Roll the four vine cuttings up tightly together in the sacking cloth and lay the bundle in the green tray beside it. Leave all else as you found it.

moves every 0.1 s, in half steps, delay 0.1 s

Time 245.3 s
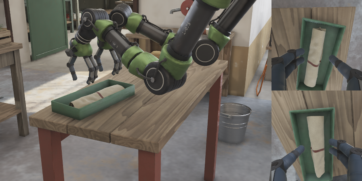C519 R474601596500600500583500444057t500462645i512536646m488537646e567578574 L452602566500600500414500550057t500538645i512463646m488463647e525582504

hold
R503494499
hold
hold
hold
R512486492501500503500t500497500i500503500m500503500 L511484494503500503500t500503500i500497500m500497500
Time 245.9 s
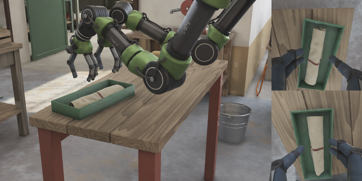C519 R474601596500600500583500444057t500462645i512536646m488537646e567578574 L452601566500600499414500550057t500538645i512463646m488463647e525582504

R523472484502500505500t500496500i500505500m500504500 L522470486505500504500t500504500i500496500m500496500
R542454470507500510500t500493500i500507500m500507500 L541454472507500510500t500507500i500493500m500493500
R558442458508500512500t500497500i500504500m500504500 L557444460508500512500t500504500i500496500m500496500
R570440450511500514500t500492500i500508500m500508500 L569444452509500515500t500508500i500492500m500492500
R579446445512500516500t500496500i500504500m500504500 L577448449510500517500t500504500i500496500m500496500
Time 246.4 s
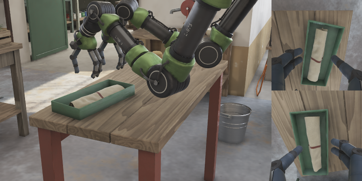C519 R482592591493600504583508444070t500456645i512543647m488543646e574582571 L460592560493600504414492550071t500545645i512457647m488457647e531586499

R582454443514500517500t500492500i500508500m500508500 L581456446512500518500t500508500i500492500m500492500
R581462442512500518500t500497500i500503500m500504500 L583462445511500520500t500503500i500496500m500496500
R571472448511500516500t500494500i500506500m500506500 L575472450510500517500t500506500i500494500m500494500
R556482462508500512500 L559480461508500512500
R537492477 L537488475504500506500t500503500
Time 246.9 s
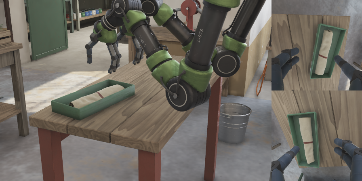C519 R495585581482598512581522445085t500448646i512550647m488551647e588589566 L474585551481598511416478549086t500552646i512449647m488449647e545591488

hold
hold
R503498499500500500500
hold
L503498499
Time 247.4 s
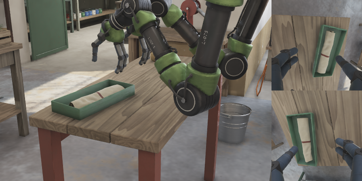C519 R498584579480597513580524446089t500446645i512552647m488552647e590589565 L476585549479597512416476549089t500554646i512447647m488447647e547592486

hold
hold
R502500501
hold
hold
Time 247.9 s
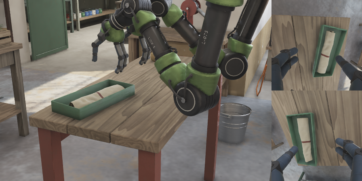C519 R499584579480597513580524446089t500446645i512552647m488552647e590589565 L477585549479597512416476549089t500554646i512447647m488447647e547592486

hold
hold
hold
hold
hold
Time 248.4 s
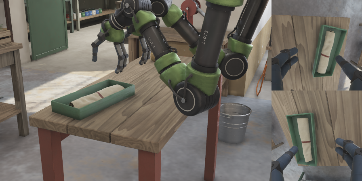C519 R499584579480597513580524446089t500446645i512552647m488552647e590589565 L477584549479597512416476549089t500554646i512447647m488447647e547592486

done
